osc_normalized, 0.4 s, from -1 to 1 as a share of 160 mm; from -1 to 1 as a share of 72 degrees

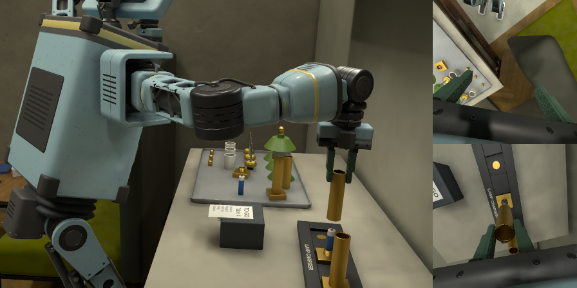R 291 -666 1049, 0 0 -100, 70 -72 0, 31. L 353 249 1212, 0 0 -100, 0 100 0, 110. Base. Camera -516 -1195 1382, 62 73 -28, 77 -64 4

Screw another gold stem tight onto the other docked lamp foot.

[-0.004, 0.006, -0.059, -0.002, -0.006, 0.000, 0.57, 0.000, 0.000, 0.000, 0.000, 0.000, 0.000, -1.00, 0.000, 0.000, 0.000]
